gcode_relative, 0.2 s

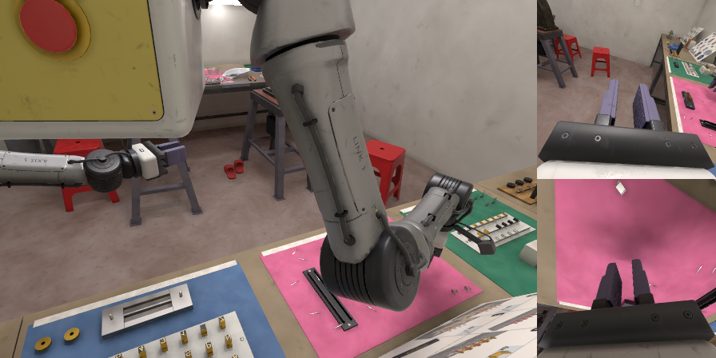R 130 -612 58, 0 0 -100, -80 60 0, 18. L 371 -43 221, 56 -83 0, -83 -56 0, 24. Base. Camera -339 -189 554, 86 -11 -51, -10 -99 3

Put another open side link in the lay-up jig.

T1 G91 G1 X-6.1 Y-9.0 Z-0.9 A0.3 B-0.1 C-8.2 S18.1
